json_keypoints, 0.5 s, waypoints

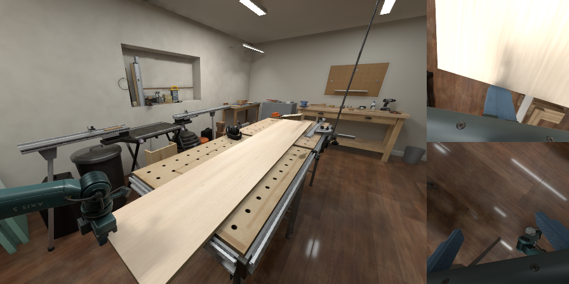R 281 -441 189, 20 -19 -96, -92 -36 -12, 110. L 397 420 6, 2 19 -98, -46 -87 -18, 0. Base. Head 11 20. Camera 118 20 457, 92 18 -35, 19 -98 0
{"right": {"points": [256.7, -417.7, 303.7, 341.0, -417.5, 196.4, 220.9, -464.5, 180.7]}, "left": {"points": [394.6, 397.1, 124.3, 392.1, 411.1, 4.7, 401.3, 428.5, 8.2]}, "base": [0.0, 0.0, 0.000], "head": [0.194, 0.355]}

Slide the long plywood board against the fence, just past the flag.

{"right": {"points": [259.2, -419.1, 302.3, 343.2, -418.8, 194.7, 223.0, -465.8, 179.2]}, "left": {"points": [407.1, 385.3, 127.5, 407.5, 398.2, 7.8, 416.8, 415.5, 11.4]}, "base": [-0.1, 0.0, 0.000]}
